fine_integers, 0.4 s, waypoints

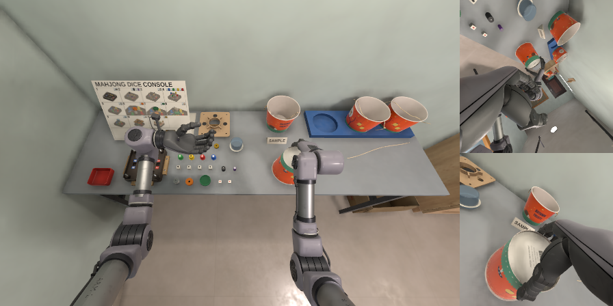R 549 -285 931, 0 0 -100, 100 -9 0, 96, tips 16 -16 120, 27 112 121, 5 113 122, -16 110 119, -39 101 104. L 550 82 1141, 1 -80 61, 0 61 80, 44, tips 15 -18 124, 23 -76 125, 5 -76 125, -13 -76 121, -34 -77 110. Base. Head 0 62. Camera 224 0 1596, 47 0 -88, 0 -100 0
54866,-28509,93134,23180,21179,40,9600,1590,-1643,12020,2663,11192,12096,500,11303,12221,-1647,10976,11942,-3940,10058,10400,55014,8233,114143,9198,70,9,4353,1524,-1775,12405,2314,-7632,12533,500,-7625,12513,-1341,-7638,12145,-3439,-7720,10956,0,0,0,15,10831

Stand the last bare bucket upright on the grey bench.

54931,-28514,93930,23187,21185,22,9600,1488,-1169,12111,2680,10545,12336,500,10781,12324,-1669,11001,11974,-3912,10078,10404,55020,8229,114149,9198,69,10,4353,1529,-1805,12405,2286,-7589,12530,500,-7579,12509,-1312,-7565,12143,-3427,-7677,10956,-4,-18,-1,18,10832
